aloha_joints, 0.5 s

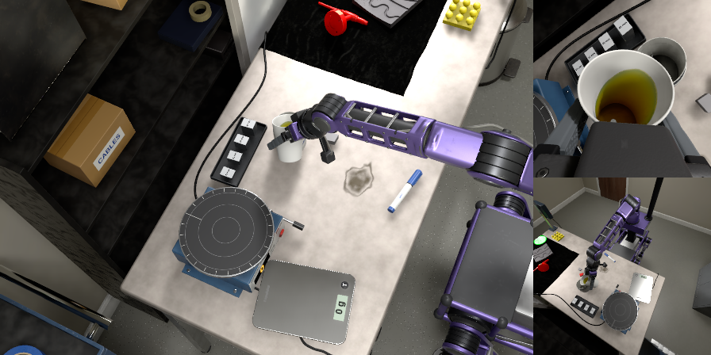R joints -19 57 -30 59 31 39 28, 793 52 127, 52 -2 -85, -53 -79 -31, 67. Torso joints 70. Camera 370 716 1461, 28 -37 -89, -90 -43 -10
[-0.337, 0.986, -0.522, 1.035, 0.535, 0.675, 0.485, 0.83, 0.070]

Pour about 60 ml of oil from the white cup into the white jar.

[-0.304, 0.994, -0.490, 1.019, 0.558, 0.686, 0.465, 0.78, 0.071]
